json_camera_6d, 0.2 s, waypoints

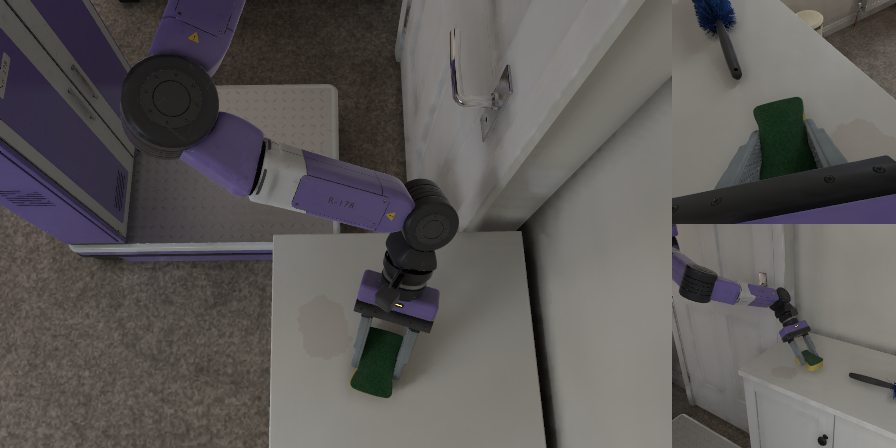R 63 210 883, -20 85 48, -96 -27 9, 52. Camera 941, 0 -30 -95
{"arm": {"position": [0.063, 0.210, 0.883], "rotation": [-0.204, 0.443, -0.873, -0.959, -0.271, 0.086], "gripper": 0.052}}

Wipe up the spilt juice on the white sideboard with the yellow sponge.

{"arm": {"position": [0.069, 0.215, 0.877], "rotation": [-0.221, 0.431, -0.875, -0.951, -0.295, 0.095], "gripper": 0.050}}
